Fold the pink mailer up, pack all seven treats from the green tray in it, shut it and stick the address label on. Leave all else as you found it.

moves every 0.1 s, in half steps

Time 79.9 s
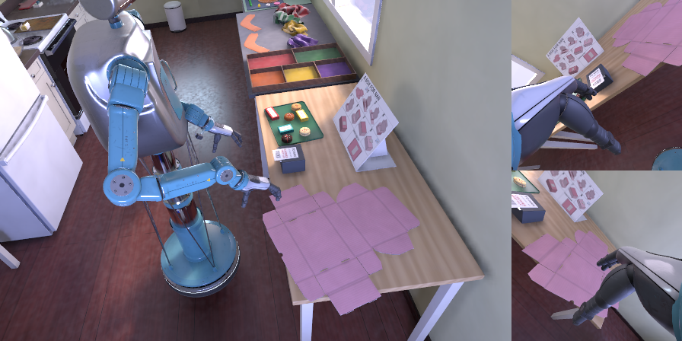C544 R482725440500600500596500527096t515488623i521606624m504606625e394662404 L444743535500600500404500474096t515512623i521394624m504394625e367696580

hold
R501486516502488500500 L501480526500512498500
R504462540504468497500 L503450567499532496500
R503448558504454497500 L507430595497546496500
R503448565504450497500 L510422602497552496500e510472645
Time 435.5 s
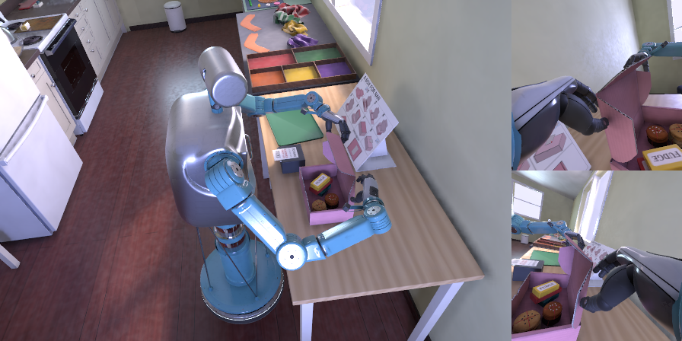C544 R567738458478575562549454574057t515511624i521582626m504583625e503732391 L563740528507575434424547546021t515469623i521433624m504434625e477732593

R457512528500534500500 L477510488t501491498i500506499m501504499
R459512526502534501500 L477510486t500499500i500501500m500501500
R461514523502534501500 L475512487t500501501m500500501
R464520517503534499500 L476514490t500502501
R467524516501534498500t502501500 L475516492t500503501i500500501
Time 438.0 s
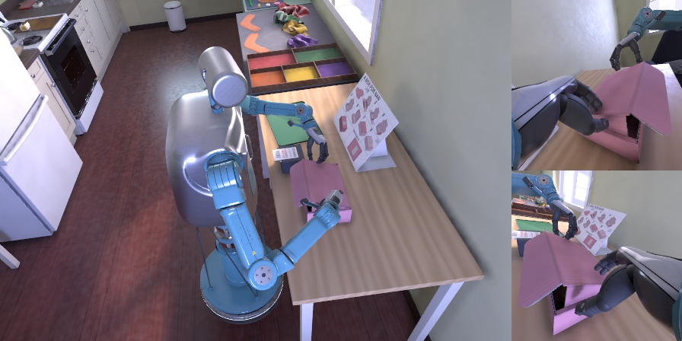C544 R542761462477587543569483570078t517499624i521591626m504591625e482737380 L540761526480587455427517566027t515472624i521429625m505431625e470732597

R498510495464468513500t498503500 L499514504537528515500t500507500i500494500m500495500
R499514497471478505500 L499514502529522508500t500512500i500490500m499489500
R498514499481486500500 L497516501518512502500t500516500i500486500m499483500
R497510501 L496510499508506501500t501519500i500483500m499478500
Li500489500m499475499
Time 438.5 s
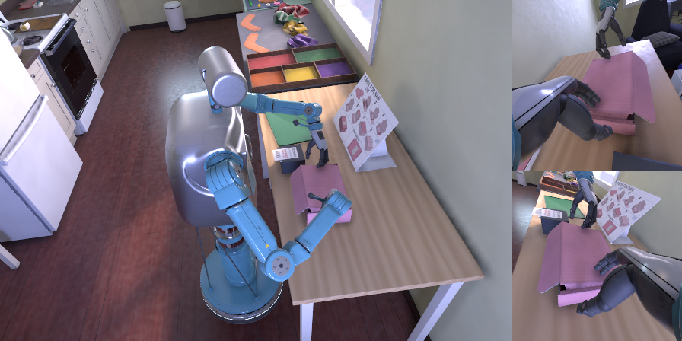C544 R541765460467593518555503583075t515501624i521591626m504592625e494734384 L538765527468593479438496578059t515489624i521413626m504417624e480729594

L501502498500500500500m499479499
Lm499485499
R504494501501502498500 L504494499498498499500m500494500
R528460499512508496500 L530458500487492494500m500500501
R557426500522510491500t500498500i500503500m500504500 L549422498476484490500i500501500
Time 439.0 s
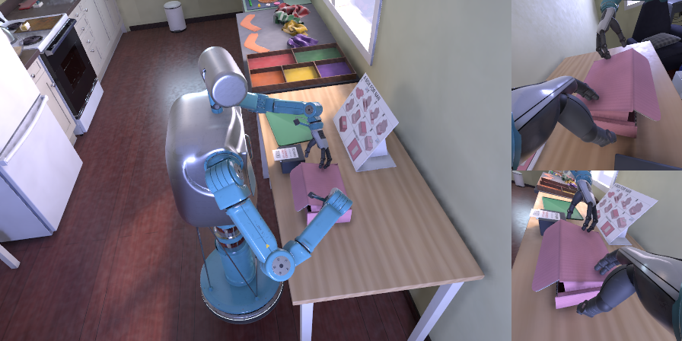C544 R544761461469592522557500582075t515501624i521591626m504591625e494733383 L541762527471592475436500577081t515498624i521408626m503396624e480728594

R581420521508488484500t500492500i500509500m500510500 L523412487482472496500m501508502
R593428544488460479500t500487499i500511500m500514500 L487418477493460508500t500499501i500499500m501502501
R597426556477446475500 L469424473499454515500t500494501i500502500m500503501
R588430557477446475500i500506499 L467432468499456515500t500499500i500501500m500502500
R559476562486456480500t500498499 L457458445499466510500m500505500
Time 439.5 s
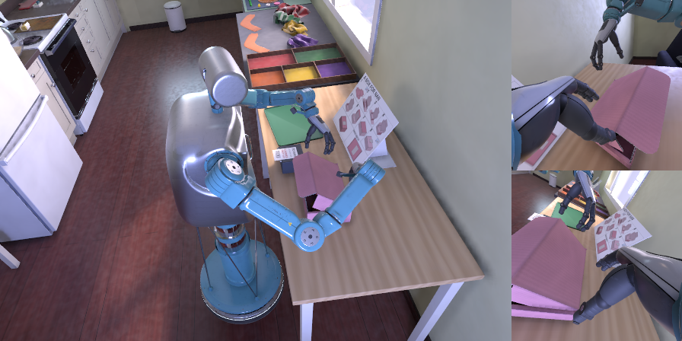C544 R568741470481598507527498596096t515489623i521603625m504606625e520719403 L540740520478589460414501550074t515494625i521410626m504401625e480725598

R531528570494470487500 L450486424499476504500t500503500m500505500
R517552573498478493500 L447500412497480501500m500505500
R515552575500478494500 L452502418498482499500t500501500m500505500
R515554575501478492500 L471502448
R517552567501480492500 L491500482500496500500
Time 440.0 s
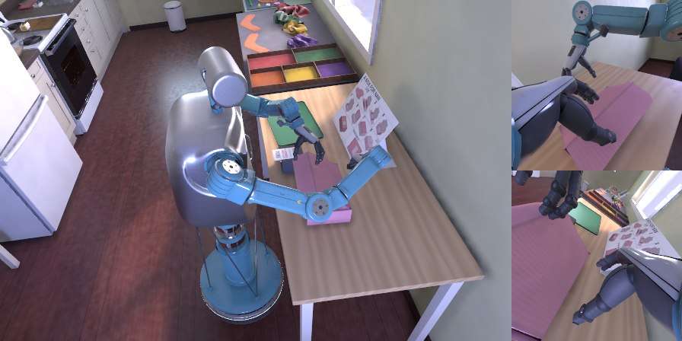C544 R574752490487599500502500600096t515488623i521604625m504606625e527716425 L528738501484588456406500534073t515497624i521410626m504408625e483731589

R511532542499488496500
hold
R500502500501500498500
hold
hold
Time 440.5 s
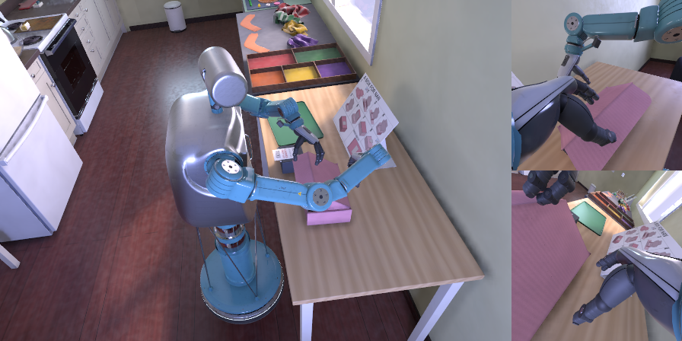C544 R576757495489599499496500600096t515488623i521604625m504606625e527714431 L528738501484588456406500534073t515497624i521410626m504409625e483731588

hold
hold
hold
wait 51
R498538499500502500500 L498522480
R494578498500506500500 L497542465
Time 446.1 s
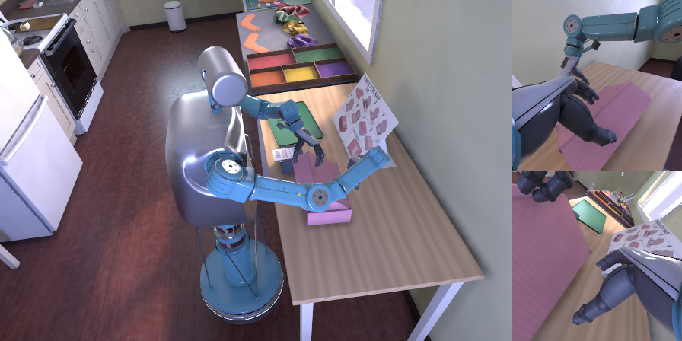C544 R576762495489599500498500600096t515488623i521604625m504606625e527715432 L528742499484588456406500534073t515497624i521410626m504409625e483732587

R491596497500506500500 L496542473
R490586499500506500500 L499532491
R485552501 L502528501
R481520500 L506526502499500497500
R480504497 L508528501494500485500
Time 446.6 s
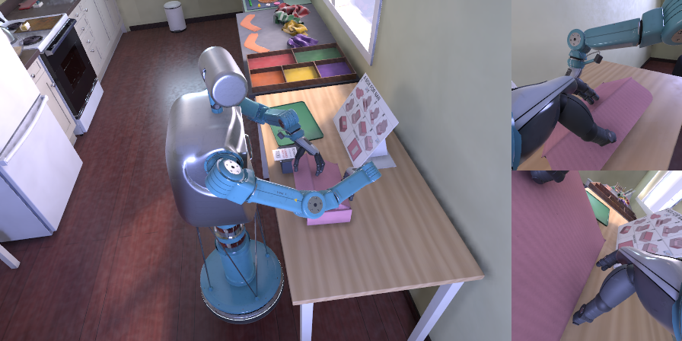C544 R572777495489599500501500600096t515488623i521604625m504606625e522723431 L528750496486588455406503534073t515497624i521410626m504409625e480736585

R480502497 L510530501490500473500
R485502499 L515528505487500464500
L525526506486500459500
R497500501500500500500 L532520507486500459500
Ri501503499 L534516505488500466500t498498500
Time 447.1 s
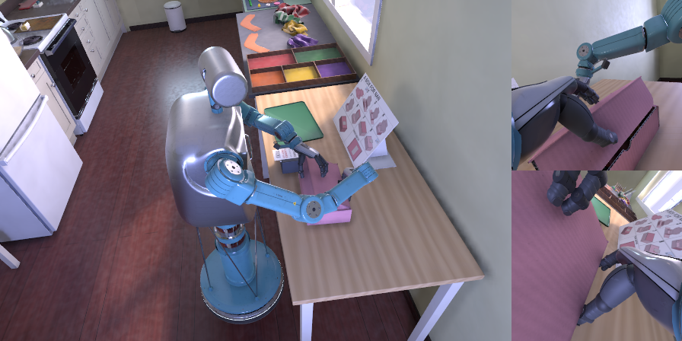C544 R570777494490599500501500600096t514488623i521604625m504606625e521726429 L535756497514582445413537532075t517500624i521410626m504409625e466741589

Rt502500500 L522510503494500481500t497497500
L510504501t497495501
Rt503500500i501503499 L504500499499498497500
L504500499t496494501
Rt503500500
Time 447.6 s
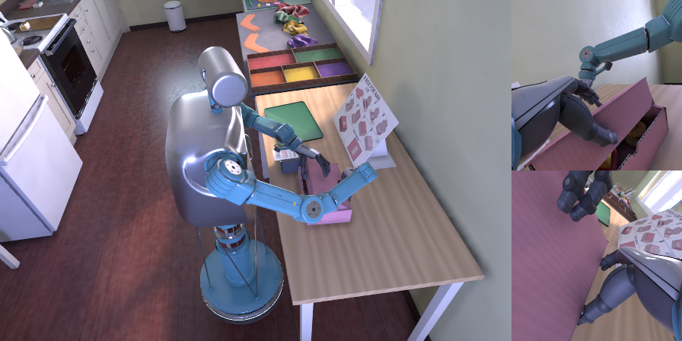C544 R570777494490599500501500600096t514488623i521606624m504606625e520726429 L537757497519580443415542531075t516500624i521410626m504409625e463742589

Lt496493500
Rt504500499
Rt504501500i502501500 Lt496493500
Rt505502500 Lt497494500
R497500501t504504501 L504498501t497494500
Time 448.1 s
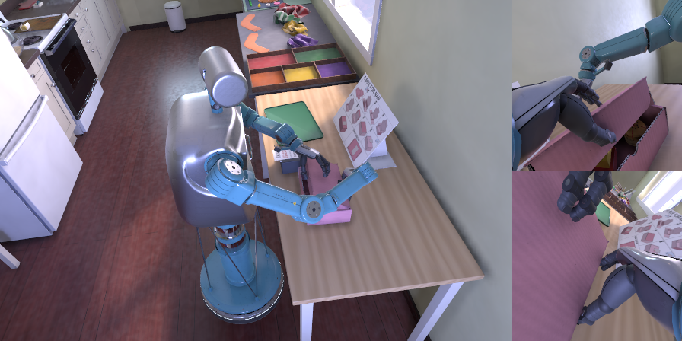C544 R570777494490599500501500600096t515489622i521606624m504606625e520726429 L537757497519580443415542531073t515497624i521410626m504409625e463742588

R497500501t505504501
Rt506503501
Rt505503501
Rt505502501i501500500
hold
hold
Ri501500500
hold
Lt498496500
Ri501500500
hold
Ri501499500
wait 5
Ri500499500 Lt498497500
Ri500497500
Ri500496501
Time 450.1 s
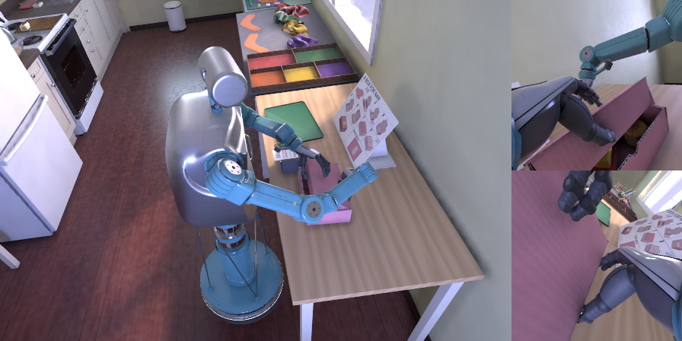C544 R570777494490599500501500600096t516490623i521603624m504606625e521726429 L537757497519580443415542531073t515497624i521410626m504409625e463742589

Ri500496501
Ri500495502
Ri500494502
Rt504502500i501494502
Ri501494502 Lt498497501
Ri501495501
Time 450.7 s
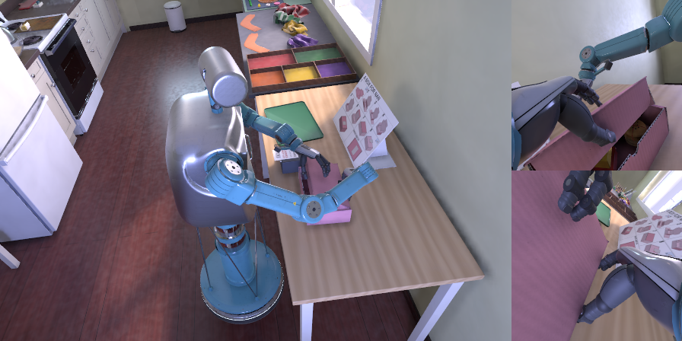C544 R570777494490599500501500600096t516491623i521597626m504606625e521726429 L537757497519580443415542531073t515497624i521410626m504409625e463742589

hold
Ri501498500 Lt498496500
L503504499500500500500
Ri501499500 L501518496502500505500
L498532495504500508500
Ri501498501 L492540493500500500500
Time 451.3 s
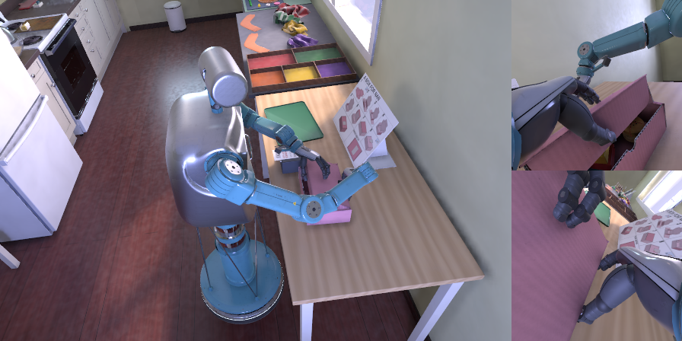C544 R570777494490599500501500600094t516491622i521595626m504606625e521726429 L537760497516581444413539532072t515497625i521410626m504409625e463742588

L487536494501498498500t498502500i500495500m500496500
Ri501499501 L485516495514498515500t499504500m500495500e513502492
Ri501501499 L487498495528496535500t500504500i500495500m500496500e558492486
Ri501502499 L487490494534496543500t500502500e579488472
Ri501503499 L481492494532496543500
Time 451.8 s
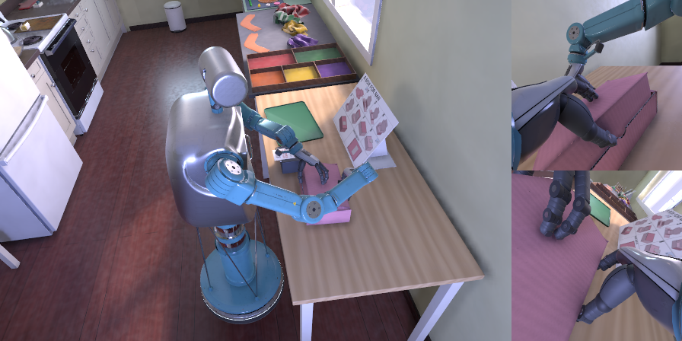C544 R570777494490599500501500600094t517491622i521595627m504606625e520726429 L533764496502591458407518533085t514502624i521404626m505400625e470743584

Ri500506499 L472500497524498536500t501501500m499504501
Rt500500501i500508498 L466512499514500528500m499506501
Rt498499500i499508498 L473514499506502519500m499507501
L480514497504502512500m500507501
Rt498499500 L484514497503500510500
